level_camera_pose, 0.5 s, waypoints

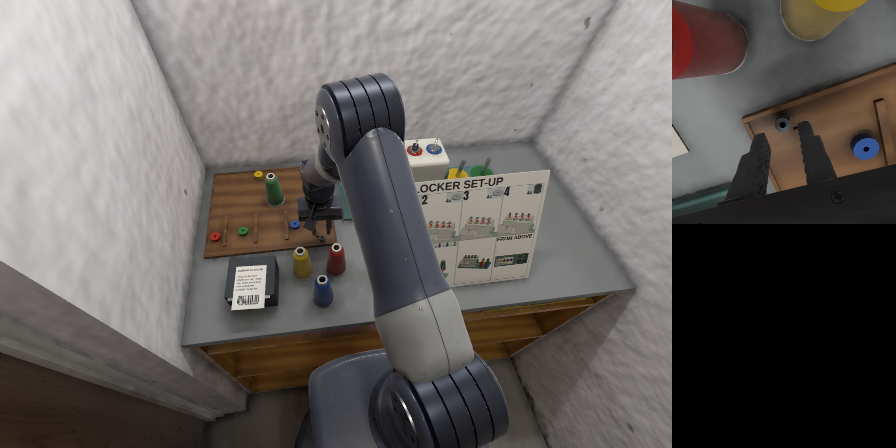R -41 757 529, 0 100 0, -100 0 -7, 28. Base. Head -7 54. Camera 818, 0 81 59, 100 0 0
R490689382500600500400500493028 B500500500 E500500

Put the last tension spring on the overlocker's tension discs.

R490697382500600500400500494028 B500499500
